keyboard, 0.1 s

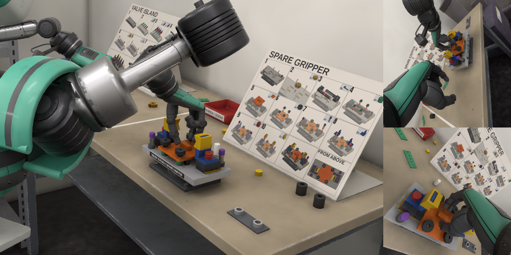R 16 494 1191, 9 99 -12, 82 0 58, 30, tips 15 24 124, 24 69 125, 6 69 125, -10 40 66, -21 39 60. L -196 436 1304, 27 93 23, -91 17 37, 22, tips 15 -21 124, 15 -73 125, 6 -43 74, -10 -40 66, -22 -39 60. Base. Camera 593, 2 36 93, 100 -6 0

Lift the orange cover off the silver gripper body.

R> f2 x1
